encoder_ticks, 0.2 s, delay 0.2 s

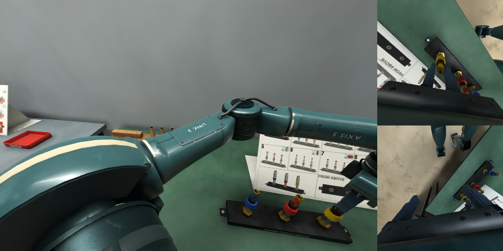R joints 114 48 -68 119 -53 115 -98, 300 -185 341, 0 0 -100, 0 100 0, 110. L joints 94 -2 -89 62 -88 93 -41, 512 -58 140, 2 1 -100, -97 25 -1, 23. Torso joints 379. Base. Head 50 32. Camera 87 68 489, 55 65 -53, 77 -64 0
3349,2595,1278,3397,1442,3355,936,110,3116,2029,1032,2754,1047,3101,1585,23,379,0,0,2048,2616,2411

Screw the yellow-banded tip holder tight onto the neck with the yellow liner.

3349,2596,1278,3397,1442,3355,936,110,3119,2028,1027,2754,1053,3097,2172,23,379,0,0,2048,2615,2411
